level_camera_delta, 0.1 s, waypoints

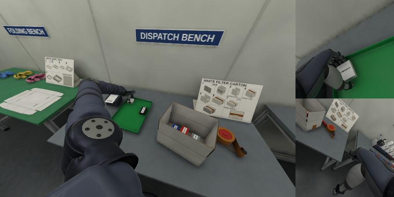R 489 287 -212, 0 100 0, 39 0 92, 96, tips 15 -12 123, 21 105 124, 4 106 125, -12 106 121, -28 104 102. L -165 629 744, 11 99 1, -16 3 -99, 62, tips 15 -8 125, 21 -85 125, 4 -86 126, -13 -86 121, -27 -88 109. Base. Head 53 39. Camera 1414, 0 63 78, 100 0 0

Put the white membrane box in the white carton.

R500500503499500500500t500500500i500500500r500500500l500500500 L500505498497500500491t500496500i500505500m500505500r500505500l499506500 B500500500 E500500
